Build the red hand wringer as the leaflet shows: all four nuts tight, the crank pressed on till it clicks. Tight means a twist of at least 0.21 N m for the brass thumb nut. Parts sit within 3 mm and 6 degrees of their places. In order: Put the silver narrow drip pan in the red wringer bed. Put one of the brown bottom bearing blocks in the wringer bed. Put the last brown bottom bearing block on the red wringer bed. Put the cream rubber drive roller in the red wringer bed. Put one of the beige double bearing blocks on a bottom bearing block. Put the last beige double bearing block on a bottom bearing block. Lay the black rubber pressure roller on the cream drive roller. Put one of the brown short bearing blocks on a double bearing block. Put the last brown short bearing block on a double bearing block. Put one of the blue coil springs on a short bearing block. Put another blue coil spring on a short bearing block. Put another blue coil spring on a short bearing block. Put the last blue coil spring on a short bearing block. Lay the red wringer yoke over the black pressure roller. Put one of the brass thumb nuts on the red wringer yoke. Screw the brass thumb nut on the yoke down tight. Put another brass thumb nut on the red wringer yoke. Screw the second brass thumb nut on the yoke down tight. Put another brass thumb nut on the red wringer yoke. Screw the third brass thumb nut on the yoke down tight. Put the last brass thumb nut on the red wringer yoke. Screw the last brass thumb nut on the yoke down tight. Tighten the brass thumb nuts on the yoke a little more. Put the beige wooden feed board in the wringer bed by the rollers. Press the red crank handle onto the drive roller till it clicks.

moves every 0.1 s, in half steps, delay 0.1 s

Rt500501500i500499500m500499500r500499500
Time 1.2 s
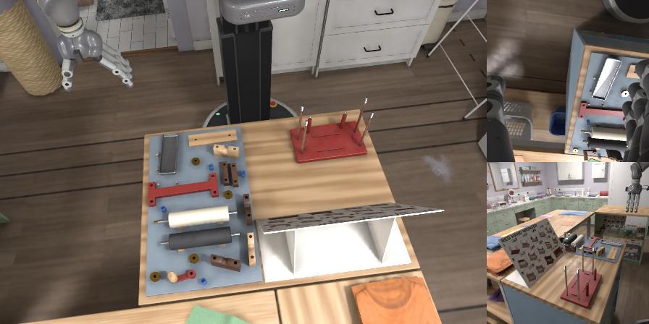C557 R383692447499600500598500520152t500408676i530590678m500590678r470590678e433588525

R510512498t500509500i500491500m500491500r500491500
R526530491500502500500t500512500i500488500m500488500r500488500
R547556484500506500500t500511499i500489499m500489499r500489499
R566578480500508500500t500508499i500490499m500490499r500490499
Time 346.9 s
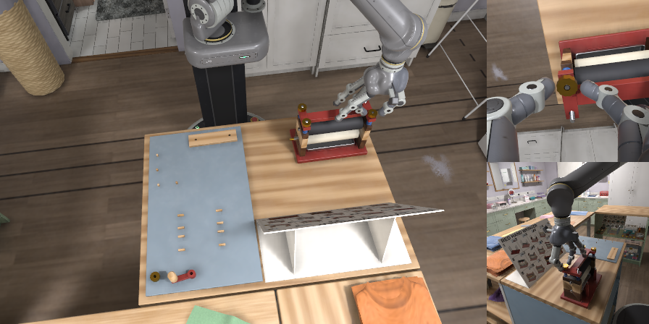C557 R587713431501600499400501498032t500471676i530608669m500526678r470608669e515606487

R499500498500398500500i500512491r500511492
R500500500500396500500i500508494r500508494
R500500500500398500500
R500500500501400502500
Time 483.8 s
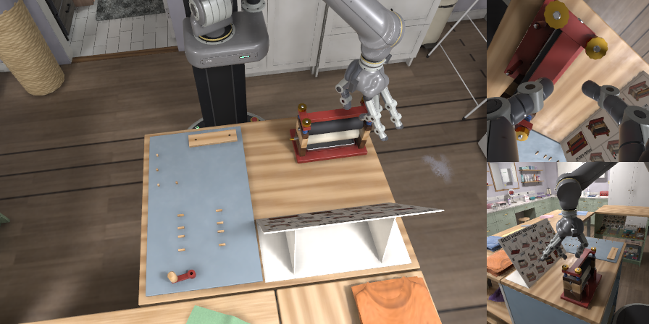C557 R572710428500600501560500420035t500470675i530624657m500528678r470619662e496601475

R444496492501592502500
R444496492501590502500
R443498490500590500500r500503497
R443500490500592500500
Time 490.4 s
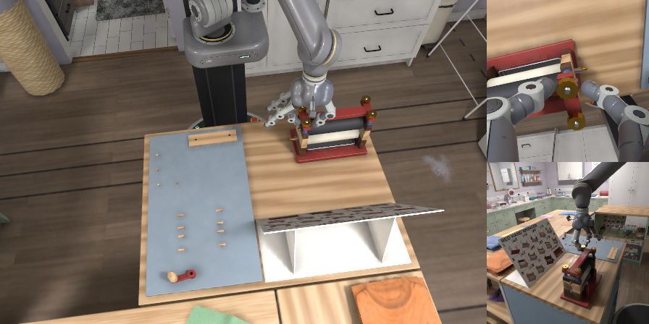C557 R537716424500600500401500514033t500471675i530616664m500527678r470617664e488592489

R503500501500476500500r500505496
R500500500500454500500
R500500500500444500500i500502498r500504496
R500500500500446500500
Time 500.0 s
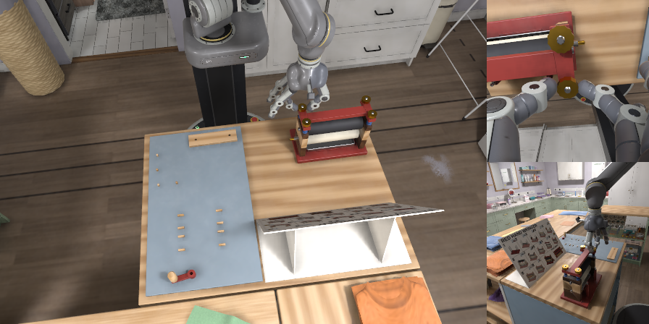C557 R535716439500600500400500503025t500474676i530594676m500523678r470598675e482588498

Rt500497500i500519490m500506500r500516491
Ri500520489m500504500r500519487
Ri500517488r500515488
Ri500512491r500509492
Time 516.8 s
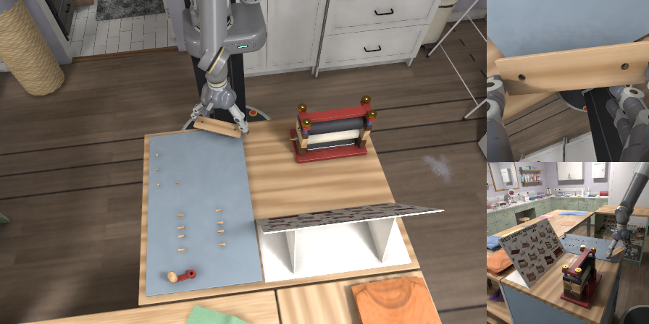C557 R471748455500600499411501545131t500411677i530597674m500565682r470567682e475591500

R562436523503492501500t500522506i500464510
R574444525503490501500
R578450525500490500500
R580452524500490500500
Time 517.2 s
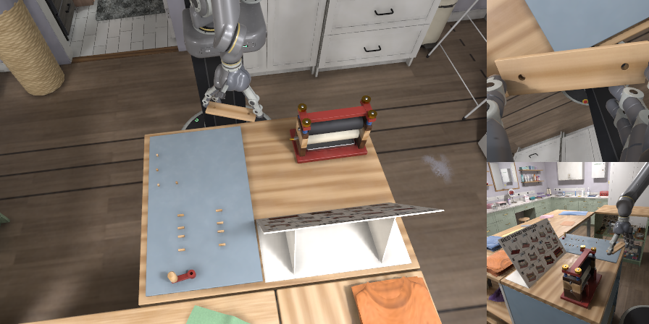C557 R484734460500600499408500539131t500411677i530597674m500565682r470567682e471586517

R582452523502490499500
R581454526502488499500t500521506i500463510
R579454527502488499500
R579452527501488497500t500520506i500462510
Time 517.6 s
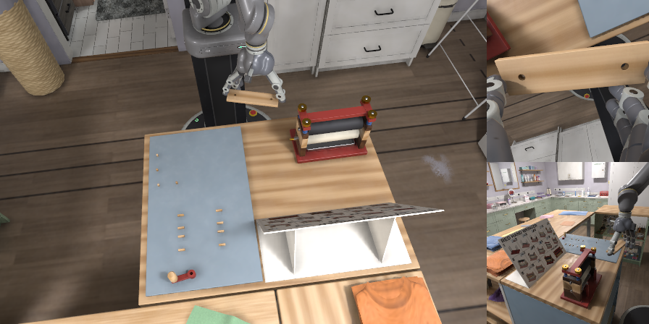C557 R502723465499600499405500531131t500411677i530597674m500565682r470567682e468585525

R578450525501490497500
R579452522502490499500
R581454517500488500500
R584454512500488500500t500520506i500461510
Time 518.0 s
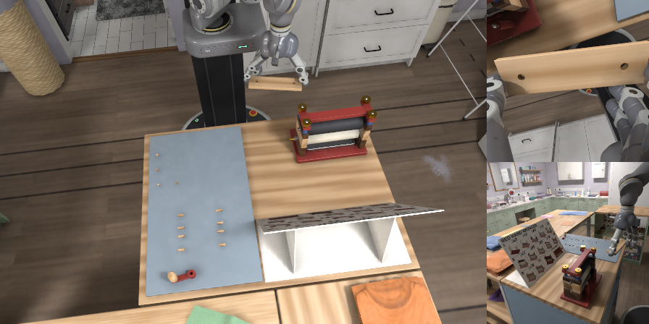C557 R522711470499600499403500522131t500410677i530596675m500565682r470567682e468584528

R583454505502488499500
R581454495501488497500
R579452486501490497500t500518506i500463510m500501500
R574456470500490500500
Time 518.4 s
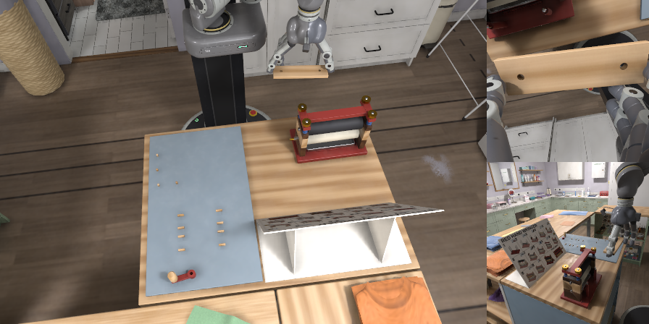C557 R538702471500600499401500514132t500409676i530595675m500565682r470567682e473585526

R568468455500490500500
R557498449501492497500
R545530452499494498500
R531558465499496498500
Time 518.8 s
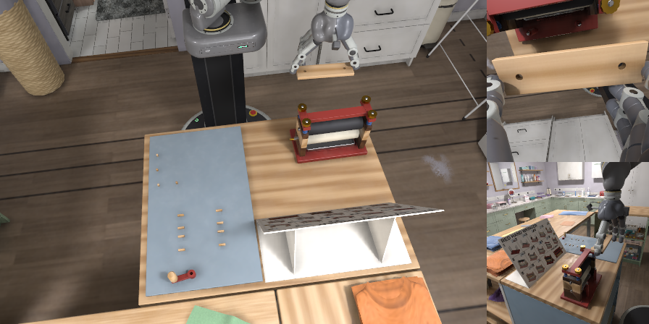C557 R553696462500600499400500507134t500407676i530593676m500565682r470567682e484588519

R521576478499496498500
R512584486
R505586491
R501588493
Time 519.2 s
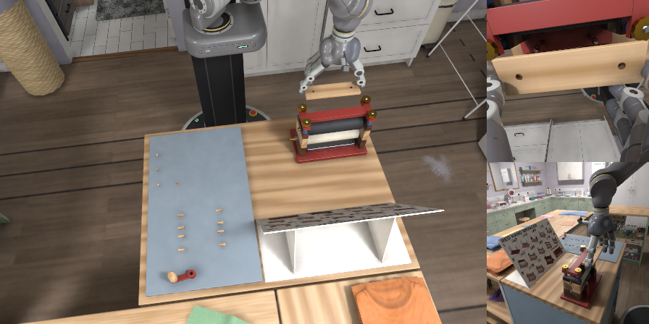C557 R559711456499600499400499504135t500407676i530593676m500565682r470567682e495593511

R498586496
R497574499t500520506i500464509
R497556499
R496530500
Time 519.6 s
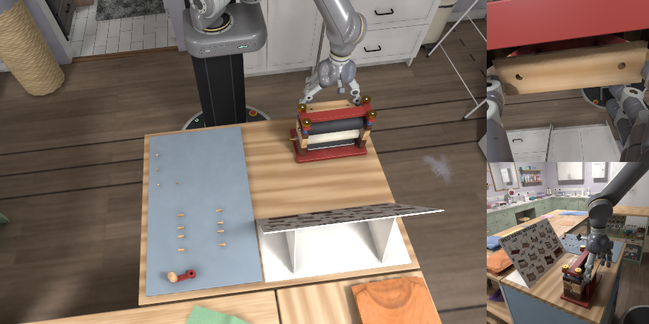C557 R559729455500600499400500504135t500407676i530593676m500565682r470567682e503598505

hold
hold
hold
R503504501499498498500
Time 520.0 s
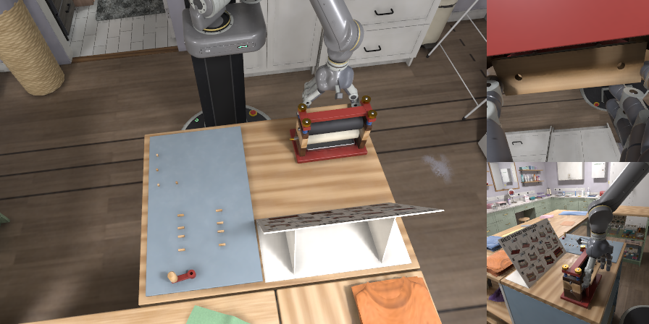C557 R559733455500600499400500504135t500407675i530593676m500565682r470567682e504599504

R503510501
R501510502499500498500i500463509
R501506502
R501504502
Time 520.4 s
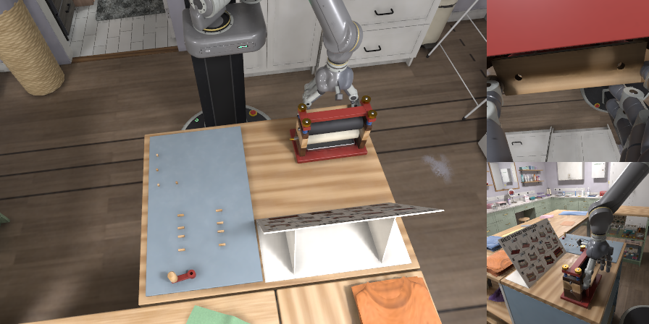C557 R559735455501600498400501504135t500407675i530592676m500565682r470567682e504599503

R500504500
R500504500t500521506i500467507m500499499r500498499
R500504500
hold
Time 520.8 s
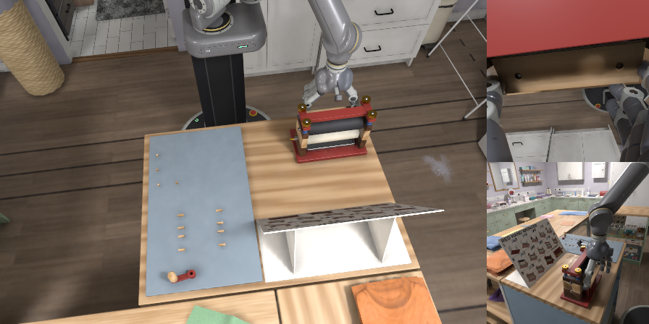C557 R559736455502600498400502504134t500407675i530590678m500565681r470567682e505599503

hold
R501500502
Rt500519506i500472507m500503500r500503500
Rt500517506i500474507m500504500r500504500
Rt500516506i500475507m500504500r500505500
Rt500516505i500473507
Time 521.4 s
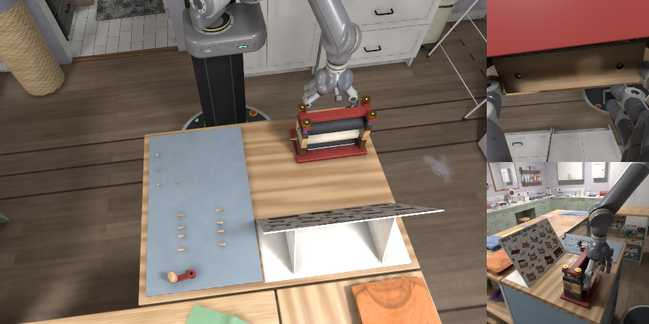C557 R559736455502600498400502504137t500407675i530591677m500567681r470568681e505600503

R503500501t500518506i500471507m500500499r500501500
Rt500523507i500469508m500497500r500497500
Rt500523507i500468508r500496500
Rt500525506i500465507m500496500r500495500
Rt500523506i500468507r500497500
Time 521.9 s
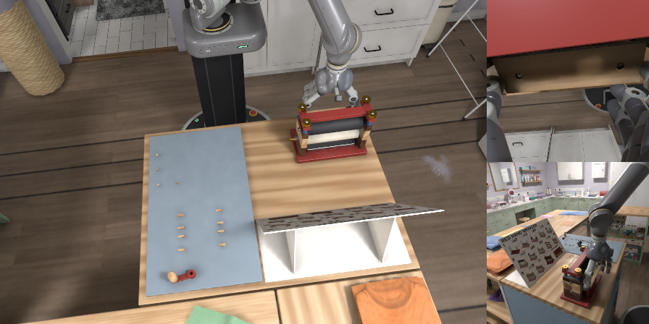C557 R559736455502600498400502504135t500407675i530592676m500566681r470568681e505600503

R500502500t500520505i500469507m500499500r500500499
R500504500t500517505i500471508m500503500r500503500
R500508500t500513504i500476507m500506500r500506499
R500510500t500510504i500481506m500508499r500508499
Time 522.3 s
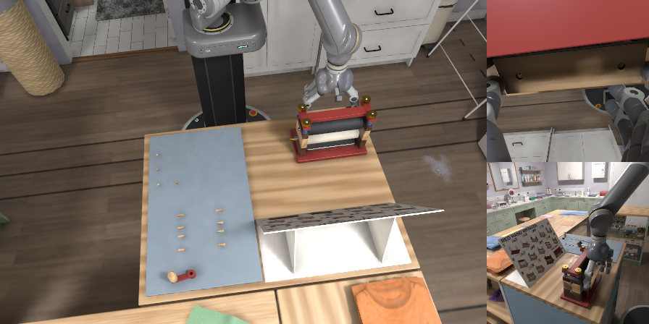C557 R560737455502600498400502504133t500408675i530593676m500564681r470566681e505600503

R501508502t500509503i500483505m500507499r500507499
Rt500509503r500505499
Rt500511504i500480506m500501500r500501500
Rt500514505i500477507m500498500r500498500
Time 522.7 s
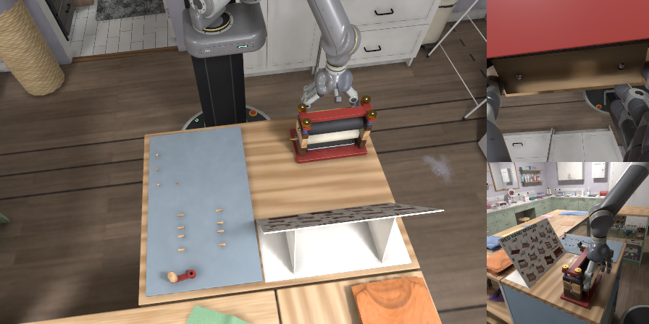C557 R560738455502600498400502504142t500407674i530593675m500572680r470574680e506600503

Rt500515505i500475507m500497500r500497500
Rt500507503i500488504m500499500r500499500
Rt500499500i500501500m500502500r500502500
Rt500498500i500502500m500504500r500504500
Rt500497500i500502500m500505500r500505500
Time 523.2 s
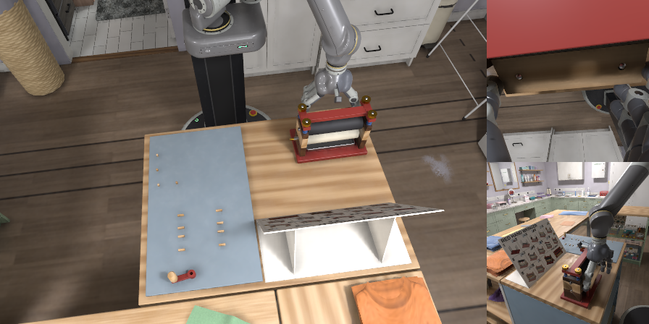C557 R560738455502600498400502504141t500407674i530594675m500571680r470573680e506600503

Rt500497500i500503500m500505500r500505500
Rt500495499i500505498m500513500r500512499
Rt500491495i500509494m500520495r500520494
Rt500495497i500504497m500518494r500517494
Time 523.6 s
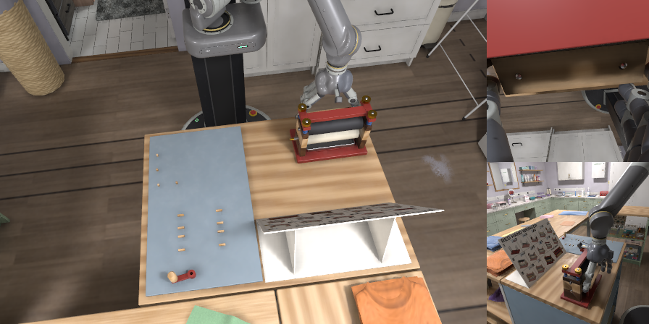C557 R560738455502600498400502504152t500402673i530599674m500580680r470582680e506600503

Rt500498498i500499500m500512494
hold
Rr500502499
Rt500500499i500498501
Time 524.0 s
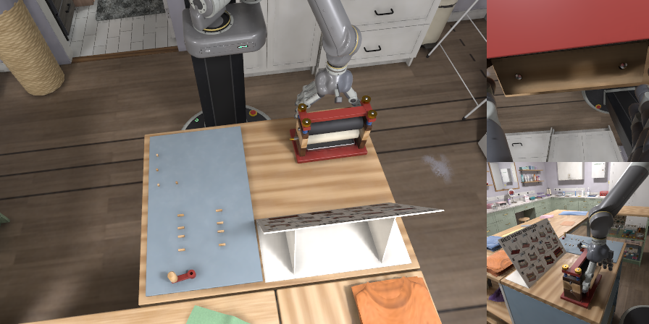C557 R560738455502600498400502504152t500398671i530601672m500598674r470598674e506600502

Rt500501500r500501499
hold
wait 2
R500486500
R499472498
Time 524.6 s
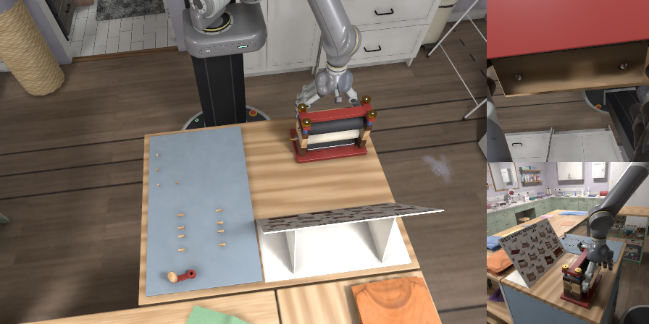C557 R560737455502600498400502504152t500399670i530600673m500599673r470599673e506600503

R500466500
R500468500
R500480500
hold
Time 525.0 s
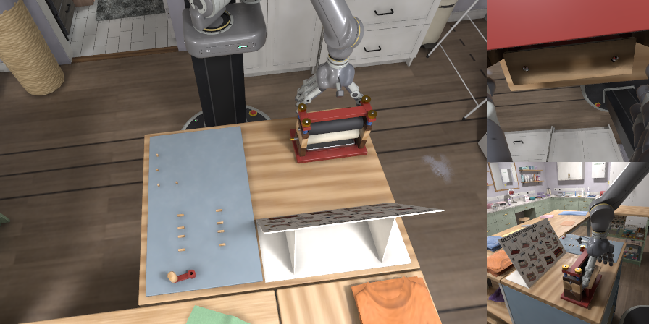C557 R560731455502600498400502504152t500399670i530600673m500599673r470599673e503598505

hold
hold
R500478500
R500454500
R498434501
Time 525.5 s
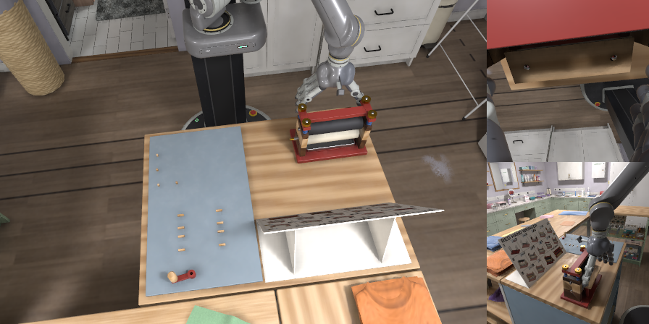C557 R560728455502600498400502504152t500399670i530600673m500599673r470599673e501596507

R500426500
R500438500
R500458500
R500478500
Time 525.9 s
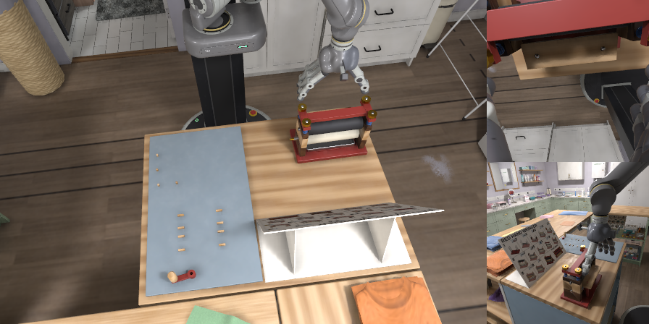C557 R560714455502600498400502504152t500399670i530600673m500599673r470599673e495593511

hold
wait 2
Ri500501499r500502499
Rt500502502i500508496m500498502r500508496
Rt500506504i500512494m500495504r500515492
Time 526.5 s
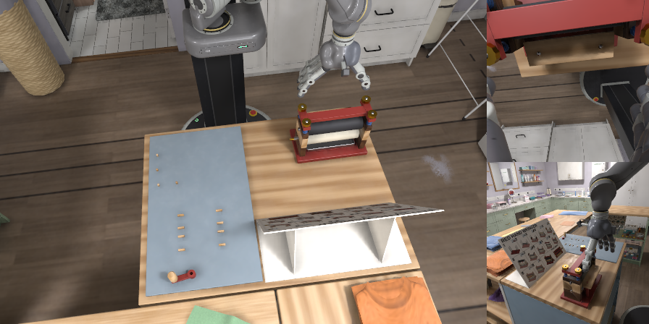C557 R560712455502600498400502504152t500399670i530600673m500599673r470599673e495593511

Rt500508505i500517490m500492505r500520488
Rt500507504i500518488r500514491
Rr500510492
Rr500506495
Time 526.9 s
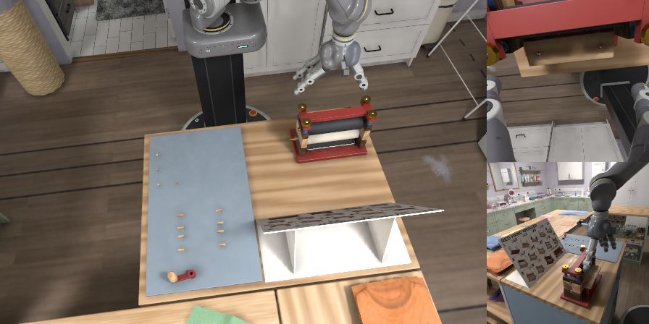C557 R560712455502600498400502504152t500405675i530618662m500593677r470619662e495593511

Rm500499500r500504497
Rm500499500
R494492496t500509500m500491500
R484476487499502503500t500512500m500488500
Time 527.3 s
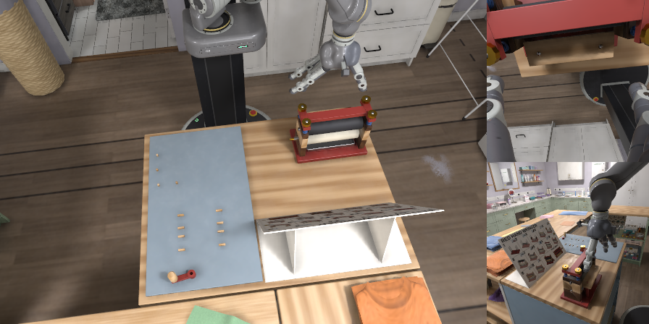C557 R560712455502600498400502504152t500407676i530624658m500591678r470625657e495593511

R462466473497506503500t500511500m500489500
R439470455494510507500t500509499m500489499
R422480440491514508500t500508499m500489499
R412490427489514509500t500507500m500489500
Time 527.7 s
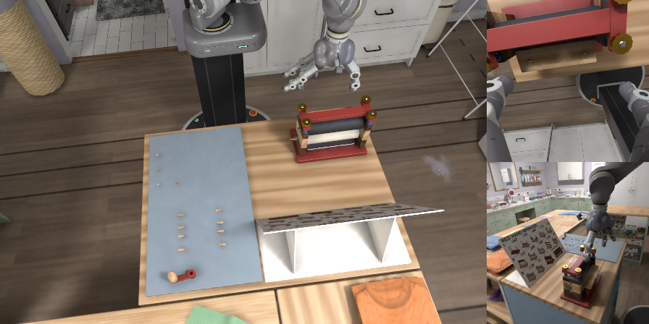C557 R551706449499600496400499508132t500420676i530624658m500576678r470624658e491591512

R406498423490514511500t500506500m500488500
R400498421488516512500t500507500m500487500
R400500419488516512500t500508500m500488500
R401500423487516510500t500508499m500488500
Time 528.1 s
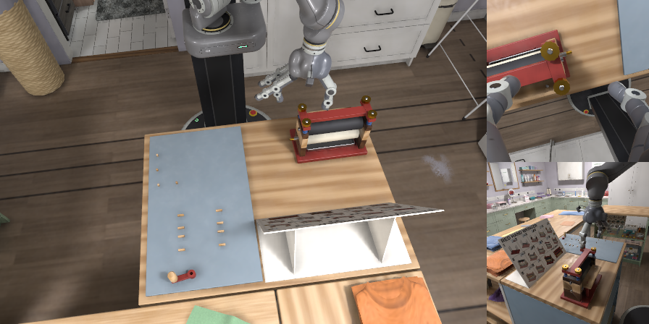C557 R530705433490599488402493520109t500428676i530624658m500561678r470624658e487590511

R404504419485516511500t500509499m500488500
R407508416485516511500t500509500m500488500
R412514414484516509500t500510500m500488500
R415516410484516509500t500510500m500488500
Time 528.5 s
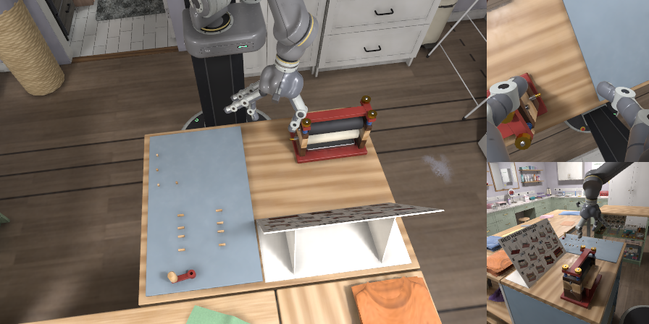C557 R508706415481596481406488533085t500438676i530624658m500546678r470624658e486591506

R417520409484514509500t500510500m500488500
R421522408483514507500t500510500m500495500
R425524406482514508500t500512500m500495500
R427528403482514508500t500512500m500496500
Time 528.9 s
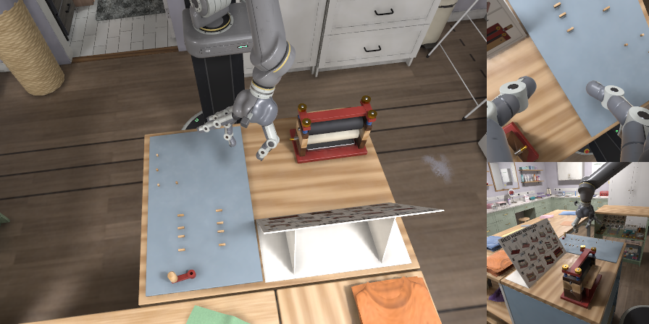C557 R489710395473592474412486545061t500449676i530624658m500533678r470624658e489596496

R434534402483514507500t500512500m500497500
R437540401481512506500t500512500
R442544401481512506500t500503499m500494499
R443542398481512506500t500509497i500497502m500483495r500498502
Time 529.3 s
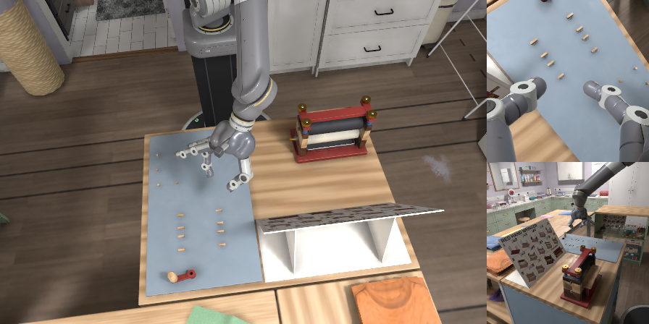C557 R473717374464587466418488556045t500462676i530624658m500530678r470624658e494606481

R444542396481512506500t500502500i500501499m500498500r500501499e508570427
R442544396483512505500t500510498i500499501m500491497r500499501
R445546398482510503500t500501501i500503497m500510502r500502498
R448546396480510504500t500500501i500504496m500508502
